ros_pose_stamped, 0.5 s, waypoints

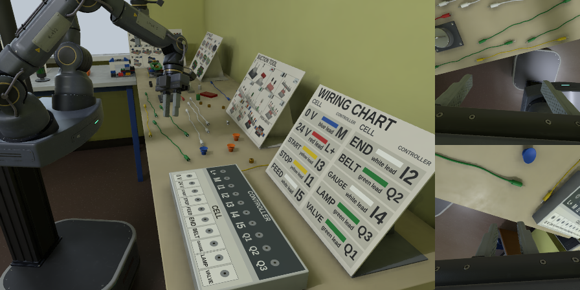R 488 -45 928, -1 -49 -87, 85 -47 25, 30. L 301 329 1110, 0 0 -100, 0 -100 0, 110. Base. Camera 717 -1008 1267, -7 90 -42, 100 8 0
right_pose: {position: {x: 0.4883, y: -0.0445, z: 0.9280}, orientation: {x: 0.847, y: 0.468, z: -0.126, w: 0.218}}
right_gripper: {position: 0.0304}
left_pose: {position: {x: 0.3007, y: 0.3295, z: 1.1096}, orientation: {x: 1.000, y: 0.000, z: -0.001, w: 0.001}}
left_gripper: {position: 0.1100}
base: {forward: 0.0000, left: 0.0000, turn_left: 0.000}

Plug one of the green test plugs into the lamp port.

right_pose: {position: {x: 0.5175, y: -0.0650, z: 0.8786}, orientation: {x: 0.647, y: 0.674, z: -0.175, w: 0.312}}
left_pose: {position: {x: 0.3007, y: 0.3295, z: 1.1096}, orientation: {x: 1.000, y: 0.000, z: -0.001, w: 0.000}}
